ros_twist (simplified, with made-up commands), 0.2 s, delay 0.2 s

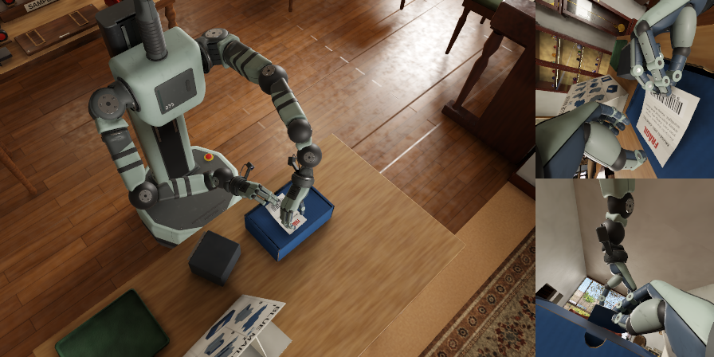R 600 18 886, 88 35 -33, 40 -17 90, 0, tips 12 34 104, 20 40 105, 5 45 104, -9 36 47. L 687 20 900, 38 0 -93, -7 100 -3, 44, tips 12 -11 104, 18 -67 105, 4 -68 105, -10 -68 102. Base. Camera 1063 -432 2017, -40 36 -84, 66 75 1

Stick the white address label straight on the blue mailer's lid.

right_twist: {linear: {x: 0.001, y: 0.001, z: -0.002}, angular: {x: 0.03, y: 0.00, z: -0.02}}
right_gripper: {position: 0.000}
right_thumb: {thumb_x: 0.000, thumb_y: 0.000, thumb_z: 0.000}
right_index: {index_x: 0.000, index_y: 0.000, index_z: 0.000}
right_middle: {middle_x: 0.000, middle_y: 0.000, middle_z: 0.000}
right_ring: {ring_x: 0.000, ring_y: 0.000, ring_z: 0.000}
left_twist: {linear: {x: -0.001, y: 0.000, z: -0.016}, angular: {x: 0.00, y: 0.00, z: 0.00}}
left_gripper: {position: 0.044}
left_thumb: {thumb_x: 0.000, thumb_y: 0.000, thumb_z: 0.000}
left_index: {index_x: 0.000, index_y: 0.000, index_z: 0.000}
left_middle: {middle_x: 0.000, middle_y: 0.000, middle_z: 0.000}
left_ring: {ring_x: 0.000, ring_y: 0.000, ring_z: 0.000}
cmd_vel: {linear: {x: 0.000, y: 0.000}, angular: {z: 0.00}}
